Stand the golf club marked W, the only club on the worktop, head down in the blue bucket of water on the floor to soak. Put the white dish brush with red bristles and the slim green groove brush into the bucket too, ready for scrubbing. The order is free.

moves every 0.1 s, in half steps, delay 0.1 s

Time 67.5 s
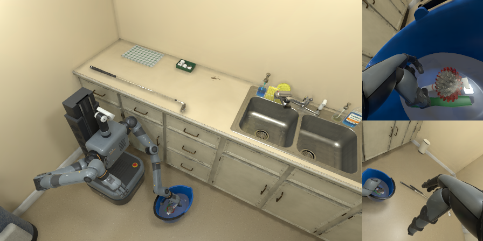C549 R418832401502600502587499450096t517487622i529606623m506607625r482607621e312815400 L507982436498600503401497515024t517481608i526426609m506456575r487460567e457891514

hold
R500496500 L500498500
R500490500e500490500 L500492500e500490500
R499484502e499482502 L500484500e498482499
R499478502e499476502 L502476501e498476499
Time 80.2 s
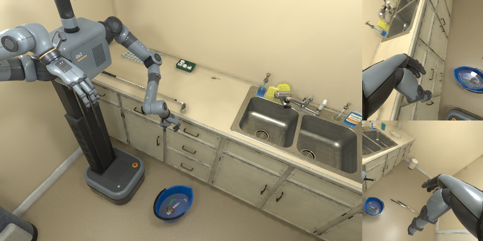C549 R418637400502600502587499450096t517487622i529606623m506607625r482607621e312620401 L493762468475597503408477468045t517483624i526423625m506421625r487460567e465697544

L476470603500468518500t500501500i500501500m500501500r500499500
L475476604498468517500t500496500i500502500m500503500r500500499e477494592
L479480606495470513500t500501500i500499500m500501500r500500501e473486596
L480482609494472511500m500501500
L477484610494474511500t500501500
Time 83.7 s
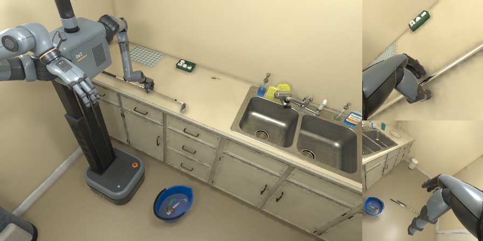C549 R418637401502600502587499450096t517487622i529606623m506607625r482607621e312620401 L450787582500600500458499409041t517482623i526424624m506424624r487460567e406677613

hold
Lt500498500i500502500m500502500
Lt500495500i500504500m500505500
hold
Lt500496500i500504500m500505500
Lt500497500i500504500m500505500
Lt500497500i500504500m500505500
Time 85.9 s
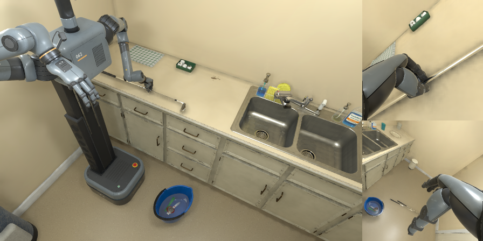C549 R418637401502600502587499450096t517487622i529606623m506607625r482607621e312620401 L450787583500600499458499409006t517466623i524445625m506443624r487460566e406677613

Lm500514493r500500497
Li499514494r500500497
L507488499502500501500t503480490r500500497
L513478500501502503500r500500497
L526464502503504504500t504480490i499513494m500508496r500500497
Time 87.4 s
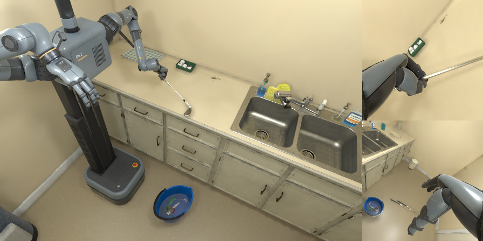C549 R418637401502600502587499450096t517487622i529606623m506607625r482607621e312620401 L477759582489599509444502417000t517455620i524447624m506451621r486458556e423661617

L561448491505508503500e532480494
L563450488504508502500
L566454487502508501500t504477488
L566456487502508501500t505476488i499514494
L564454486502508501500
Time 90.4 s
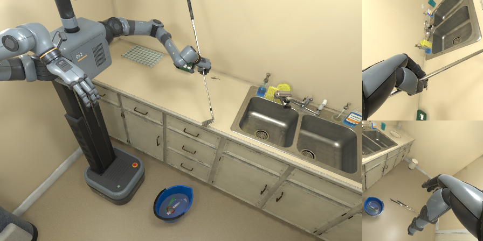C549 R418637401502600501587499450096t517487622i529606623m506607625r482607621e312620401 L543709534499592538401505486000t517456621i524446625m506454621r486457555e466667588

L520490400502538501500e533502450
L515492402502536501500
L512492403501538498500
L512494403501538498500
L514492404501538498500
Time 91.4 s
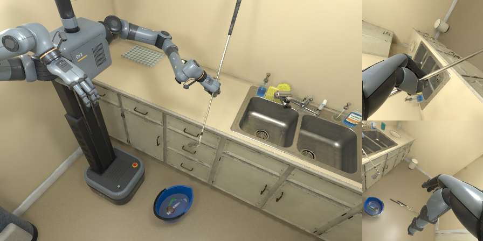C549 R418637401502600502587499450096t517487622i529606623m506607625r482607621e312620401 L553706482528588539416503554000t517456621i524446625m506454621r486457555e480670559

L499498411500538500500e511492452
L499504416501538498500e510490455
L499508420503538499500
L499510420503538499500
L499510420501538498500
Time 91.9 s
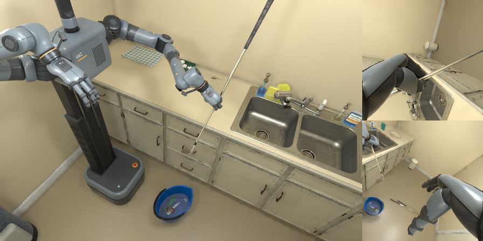C549 R418637401502600502587499450096t517487622i529606623m506607625r482607621e312620401 L554708459541586531439500579000t517456621i524446625m506454621r486457555e482669546

L497510424501538498500
L496506426501538498500
L492506428503538499500
L489508426503538499500
L489508429501538498500
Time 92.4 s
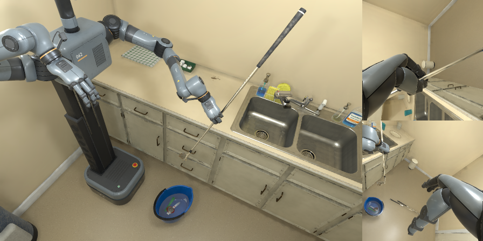C549 R418637401502600502587499450096t517487622i529606623m506607625r482607621e312620401 L554710438553583518471498596000t517456621i524446625m506454621r486457555e482667533

L491508435502538496500
L493508440502538496500
L493510444502538496500
L495510453504536497500
L496508460502536496500
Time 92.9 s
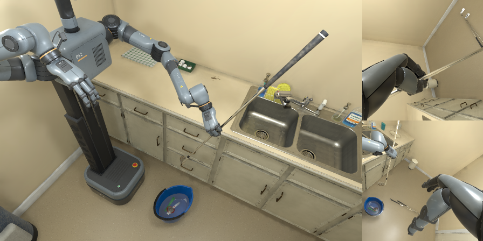C549 R418637400502600502587499450096t517487622i529606623m506607625r482607621e312620401 L553713420561580501506495600000t517456621i524446625m506454621r486457555e479664519

L495508470501530498500
L493510483501524498500
L495506493501514498500t502475487r500500501
hold
hold
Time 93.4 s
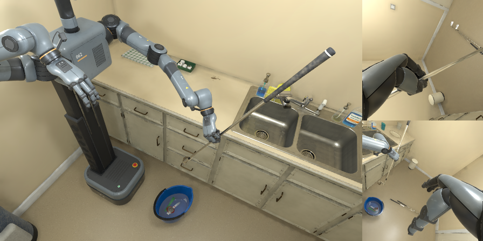C549 R418637400502600502587499450096t517487622i529606623m506607625r482607621e312620401 L553716413562577488527493596000t517456621i524446625m506454621r486457556e475663509

L498496504501500503500
L496496503502500505500
hold
L496496500
hold
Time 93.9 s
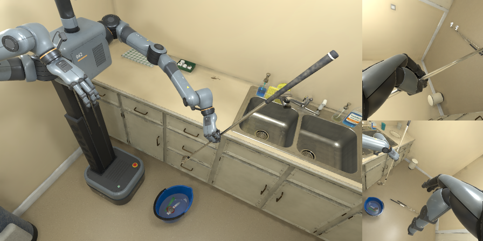C549 R418637400502600502587499450096t517487622i529606623m506607625r482607621e312620401 L553716414561578489527493596000t517456621i524446625m506454621r486457556e475662508

R499502502 L496500503
R499508502e501510498 L496506503e500506500
R497516501e501520498 L498512504e501514498
R497522501e500526500 L499518502e501520498
R497528501e500528500 L498524499504500502500e501526498
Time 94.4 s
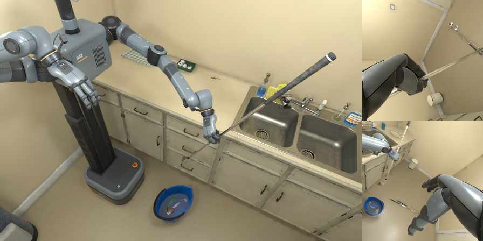C549 R418640400502600502587499450096t517487622i529606623m506607625r482607621e312622400 L553719414561578489527493596000t517456621i524446625m506454621r486457556e475664508

R499534502e500536500 L497530501e501532498
R499538502e501542498 L497536501501500503500e502538501
R497544501e501546498 L497542501e501544503
R497550501e498548499 L497548501e498548499
R499556502e496548503 L497554501e497550496
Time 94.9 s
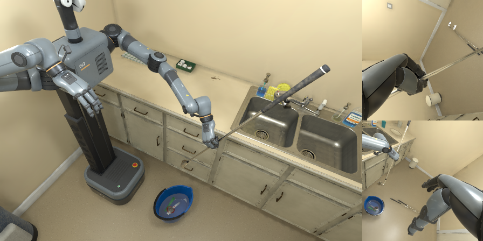C549 R418651400502600502587499450096t517487622i529606623m506607625r482607621e312632401 L553730414561579489527493596000t517456621i524446625m506454621r486457556e475674507

R499556502e496546503 L497552501e496548498
R497550501e497546501 L497546501e500546500
R497546501e499546502 L499542502e500544500
R497544501e500544500 L499540502e502544501
R498546504e500546500 L497542501e500544500
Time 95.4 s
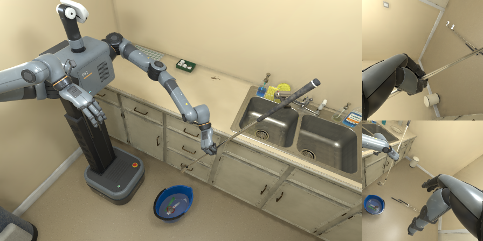C549 R418665400502600502587499450096t517487622i529606623m506607625r482607621e311645401 L553744414561579489527493596000t517456621i524446625m506454621r486457556e474687507

R499546502e500546500 L497542501e500544500
R497546501e500546500 L497544501e500544500
R497544501e500546500 L497542501e501544503
R497544501e500546500 L497542501e501544503
R499542502e501546498 L499538502e501544503
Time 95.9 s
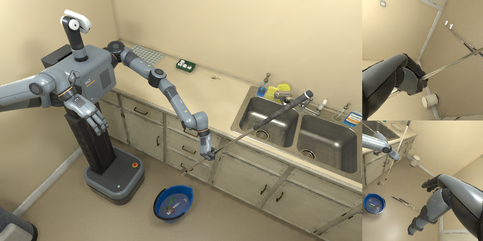C549 R418678400502600502587499450096t517487622i529606623m506607625r482607621e311657401 L553756414561579489527493596000t517456621i524446625m506454621r486457556e474700507

R499542502e501546498 L499540502e502544501
R499546502e500546500 L497542501e500544500
R497548501e500546500 L497544501e500544500
R497546501e500546500 L497544501e500544500
R497542501e501546498 L497540501t501476488i499517493e501544503
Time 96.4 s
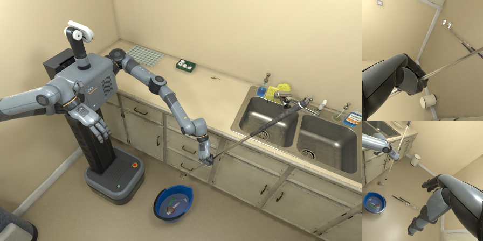C549 R418690400502600502587499450096t517487622i529606623m506607625r482607621e311670401 L553769414561579489527493596000t517456621i524446625m506454621r486457556e474712507

R497542501e501544498 L497540501e501544503
R499544502e500544500 L499540502e502544501
R499546502e500544500 L499542502e500544500
R499546502e500546500 L497542501e500544500
R497544501e501546498 L497542501e502544501
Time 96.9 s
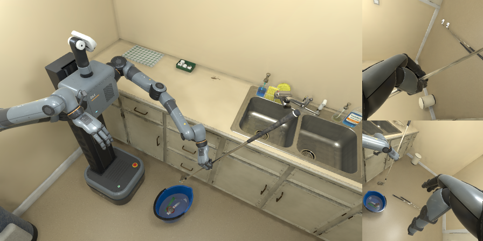C549 R418703401502600502587499450096t517487622i529606623m506607625r482607621e311682401 L553781414561579489527493596000t517456621i524446625m506454621r486457556e474725507

R497546501e500546500 L497542501e500544500
R497544501e500546500 L497540501e502544501
R499544502e500546500 L497542501e502544501
R499544502e501546498 L499542502e500544500
R499546502e501546498 L497542501e500544500
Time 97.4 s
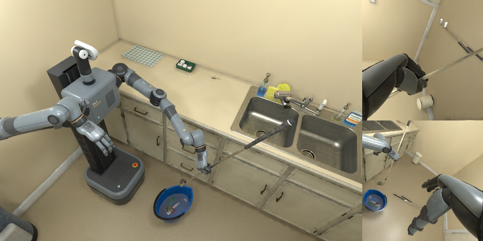C549 R418715401502600502587499450096t517487622i529606623m506607625r482607621e311695401 L553794414561579489527493596000t517456621i524446625m506454621r486457556e474737507

R497546501e500546500 L497542501e502544501
R497544501e500546500 L497542501e502544501
R497544501e500544500 L497540501e500544500
R499544502e500544500 L497540501e500544500
R499542502e501544498 L497540501e502542501
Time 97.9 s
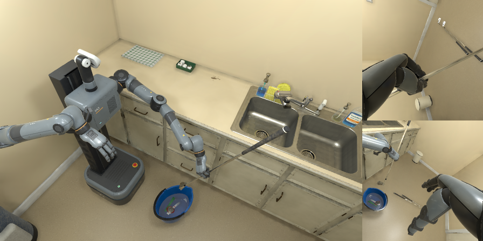C549 R418727400502600502587499450096t517487622i529606623m506607625r482607621e311707401 L553806414561579489527493596000t517456621i524446625m506454621r486457556e474750507

R499538502e503546495 L499536502e503540504
R498530499e505542496 L500526500e504536505
R498524499e502530496 L497520501e502528501
R497518501e501518498 L497514501e496516498
R498512504e498508499 L497510501i498518492m500508495e496508498
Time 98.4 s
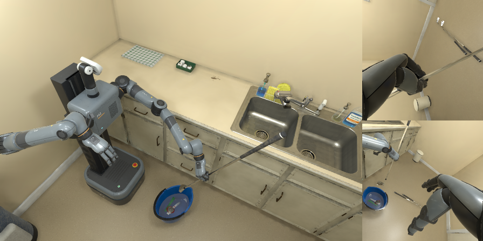C549 R418736400502600502587499450096t517487622i529606623m506607625r482607621e312719401 L553815414561579489527493596000t517456621i524446625m506454621r486457556e475760508

Re500504500
hold
hold
hold
hold
R498504499 L496500503
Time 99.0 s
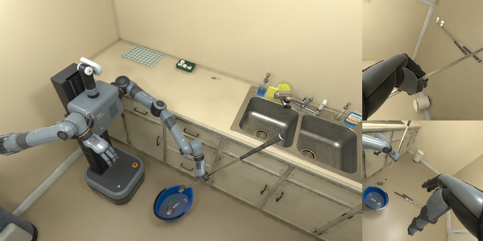C549 R418737401502600502587499450096t517487622i529606623m506607625r482607621e312720400 L553816414561579489527492596000t517456621i524446625m506454621r486457556e474761507

R498510499e500510500 L496506503e505510507
R499516502e498516499 L499514502e501516503
R499520502e501524498 L500520500e499522502
R500528500e501528498 L498524499e499526502
R497536501e501536498 L497532501e501536503
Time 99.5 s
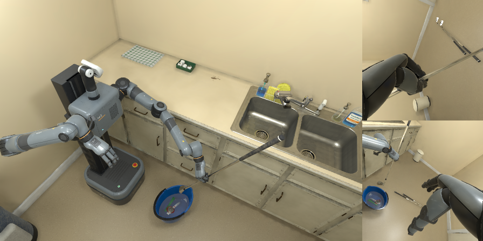C549 R418741400502600502587499450096t517487622i529606623m506607625r482607621e312723401 L553820414561579489527493596000t517456621i524446625m506454621r486457556e475765507

R497540501e498540499 L499536502e501540503
R499546502e501546498 L499544502e501546503
R499550502e498548499 L497548501e498548499
R497556501e496548503 L497554501e497550496
R498556499e496546503 L497552501e497548496
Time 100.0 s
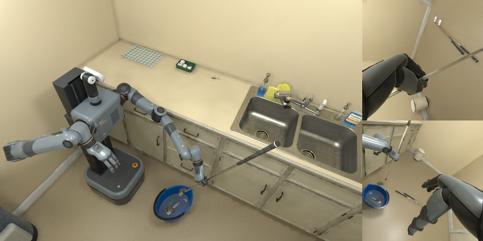C549 R418754401502600502587499450096t517487622i529606623m506607625r482607621e312735401 L553833414561579489527493596000t517456621i524446625m506454621r486457556e475777507

R499550502e497546501 L497546501e498546499
R499548502e500546500 L498544499e498544499
R499544502e500546500 L500542500e500544500
R497544501e500546500 L500540500e502544501
R497546501e500546500 L499542502e502544501
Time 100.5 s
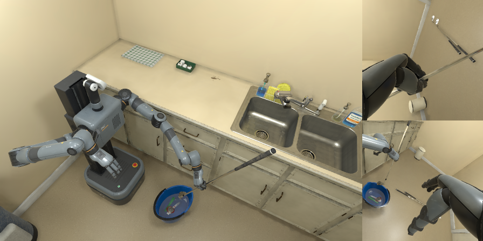C549 R418768401502600502587499450096t517487622i529606623m506607625r482607621e311747401 L553846414561579489527493596000t517456621i524446625m506454621r486457556e474790507

R499546502e500546500 L497544501e502544501
R500542500e501544498 L497540501e501544503
R500544500e501544498 L499538502e501544503
R497546501e500546500 L499542502e502544501
R497546501e500546500 L497544501e500544500
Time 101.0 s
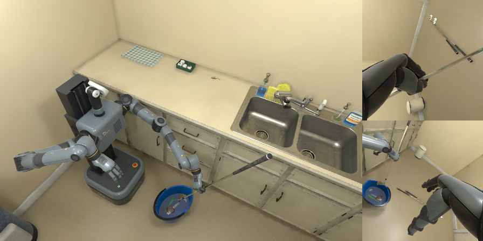C549 R418780401502600502587499450096t517487622i529606623m506607625r482607621e311760401 L553859414561579489527493596000t517456621i524446625m506454621r486457556e474802507

R499546502e500546500 L498544499e500544500
R499546502e500546500 L498544499e500544500
R500544500e501546498 L498540499e502544501
R498544499e501546498 L499538502e501544503
R497544501e500546500 L499540502e501544503
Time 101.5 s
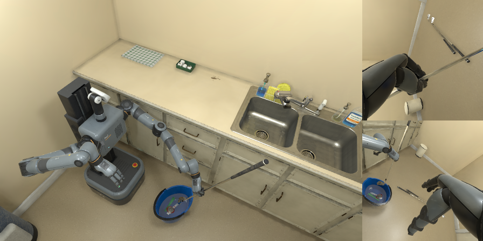C549 R418793400502600502587499450096t517487622i529606623m506607625r482607621e311772401 L553871414561579489527493596000t517456621i524446625m506454621r486457556e474815507

R499544502e500544500 L499544502e500544500
R499546502e500544500 L498542499e500544500
R500544500e500546500 L498542499e502544501
R497546501e500546500 L497542501e500544500
R497546501e500546500 L499542502e501544503
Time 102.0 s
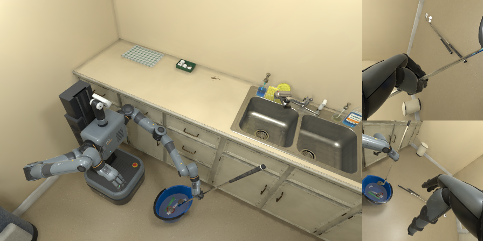C549 R418805400502600502587499450096t517487622i529606623m506607625r482607621e311785401 L553884414561579489527493596000t517456621i524446625m506454621r486457556e474827507

R499546502e500546500 L499542502e502544501
R500544500e501544498 L498542499e500544500
R500544500e501546498 L498542499e500544500
R500546500e500546500 L497542501e500544500
R499546502e500546500 L499542502e501544503
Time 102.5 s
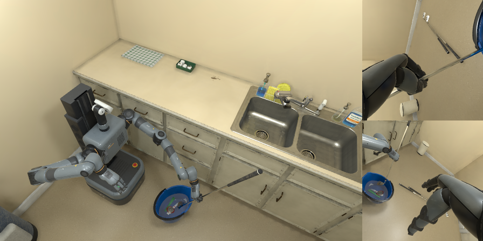C549 R418818400502600502587499450096t517487622i529606623m506607625r482607621e311797401 L553896414561579489527493596000t517456621i524446625m506454621r486457556e474840507

R497544501e500546500 L499542502e501544503
R497544501e500546500 L498542499e500544500
R500542500e501546498 L498540499e502544501
R500538500e502544496 L498534499e503542504
R499532502e505542496 L499528502e505538507
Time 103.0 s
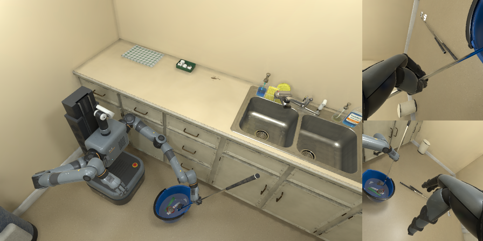C549 R418830400502600502587499450096t517487622i529606623m506607625r482607621e311810401 L553908414561579489527493596000t517456621i524446625m506454621r486457556e474852507

R499524502e502532496 L499520502e501526503
R498516499e499518497 L499514502e498516499
R498510499e498510499 L497508501e498510499
R499506502 Le498504499
hold
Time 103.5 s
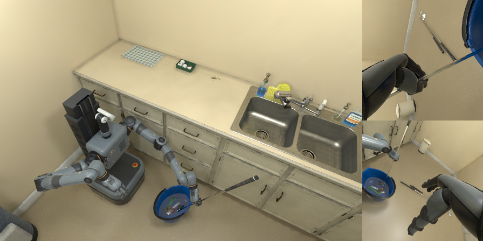C549 R418835400502600502587499450096t517487622i529606623m506607625r482607621e312817400 L553913414561579489527493596000t517456621i524446625m506454621r486457556e475859507

hold
hold
hold
L489514499502504501500
L479530498502506501500
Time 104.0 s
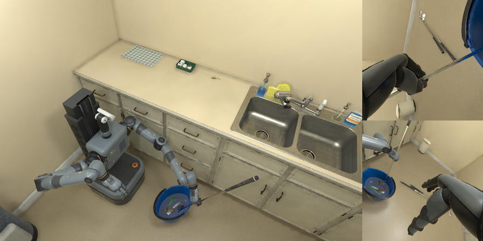C549 R418835401502600502587499450096t517487622i529606623m506607625r482607621e312817400 L553914414561579489527492596000t517456621i524446625m506454621r486457556e475859507

L473540495502508501500
L476542494502510501500
L473544495501510503500
L471548499501510503500
L471548499500510500500
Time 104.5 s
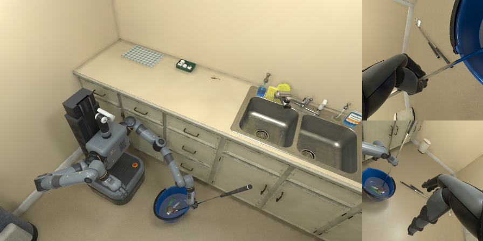C549 R418835400502600502587499450096t517487622i529606623m506607625r482607621e312817400 L546926412559579485535492593000t517456621i524446625m506454621r486457556e473864508

L471546496500512500500
L473542495502510501500
L475536496502508501500
L479530498502506501500
L484522501502506501500
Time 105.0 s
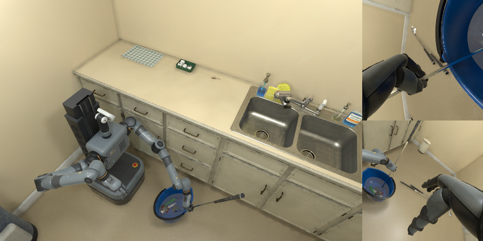C549 R418835401502600502587499450096t517487622i529606623m506607625r482607621e312817400 L539938411558579480543491590000t517455621i524446625m506454621r486457556e470870507

L490512502
hold
Lt501477488i498519491
hold
hold
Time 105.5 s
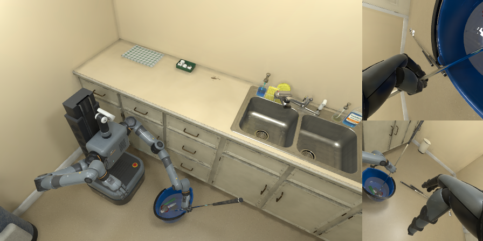C549 R418835401502600502587499450096t517487622i529606623m506607625r482607621e312817400 L538940411558579479545491589000t517455621i524446625m506454621r486457556e469872507

hold
hold
L501494498
L500494500500500500500
L498496499
